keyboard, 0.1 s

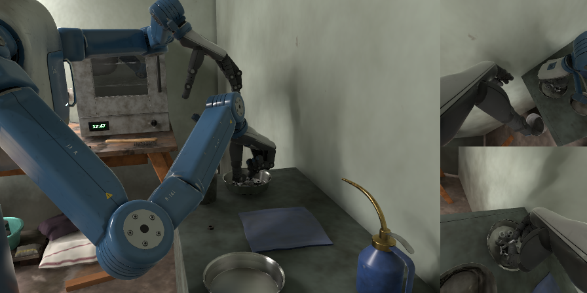R 74 437 1045, -1 100 0, 66 0 75, 6, tips 24 47 155, 25 86 157, 9 62 105, -14 58 92, -30 56 83. L -31 186 1169, 0 100 0, -98 0 -19, 136, tips 21 15 175, 30 -149 177, 6 -149 178, -18 -150 173, -40 -147 146. Camera 471, -1 30 95, 100 2 0

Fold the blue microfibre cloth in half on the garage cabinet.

R> d1 r13 s1 x1 ring 0 -1 1 little 0 0 1
